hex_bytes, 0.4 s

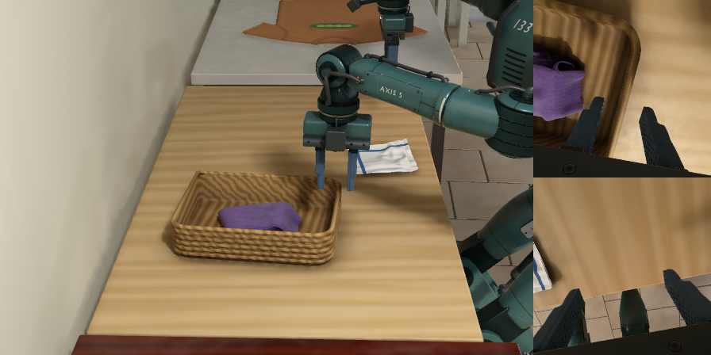R 263 619 1828, 1 100 0, 6 0 100, 86. L 107 660 1331, -1 100 0, 99 1 -15, 40. Base. Camera 758, -1 44 90, 100 2 0

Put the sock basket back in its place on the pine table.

80080080080080080036D7287D58207FA7EC821A33800800800
